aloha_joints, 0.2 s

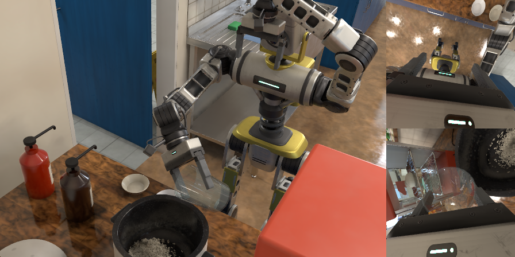R joints 75 3 -33 56 -115 76 -138, 643 33 1190, 36 70 -62, 2 -67 -74, 87. L joints 142 10 -80 76 -40 115 -98, 279 6 1404, 0 0 -100, 0 -100 0, 110. Torso joints 487. Camera 1303 384 1923, -70 -40 -59, -52 85 5
[2.477, 0.179, -1.403, 1.318, -0.703, 2.011, -1.714, 1.00, 1.311, 0.050, -0.570, 0.980, -2.007, 1.335, -2.400, 0.79, 0.487]

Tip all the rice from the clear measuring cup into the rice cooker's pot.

[2.477, 0.178, -1.403, 1.318, -0.703, 2.011, -1.714, 1.00, 1.272, 0.168, -0.609, 1.222, -2.030, 1.416, -2.386, 0.71, 0.487]
